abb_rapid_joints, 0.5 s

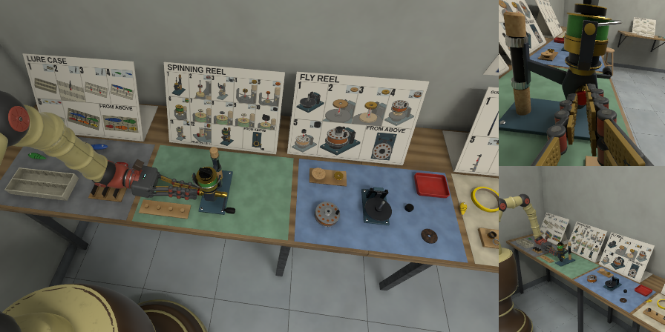R joints 10 35 43 90 -81 80 -22, 432 -344 83, -28 -94 -20, -95 25 17, 12. Torso joints 156. Base. Camera -58 -470 932, 54 -7 -84, -17 -99 -2
MoveAbsJ [10.1,34.5,43.5,89.6,-80.9,80.1,-22.1], vmax, fine, tool0;
g_MoveTo 11.6;
Set_torso [156.3];
Set_base [0.0,0.0,0.0];

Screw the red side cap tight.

MoveAbsJ [10.5,34.2,43.8,89.4,-81.2,79.6,-19.6], vmax, fine, tool0;
g_MoveTo 33.6;
Set_base [0.0,-0.1,0.0];
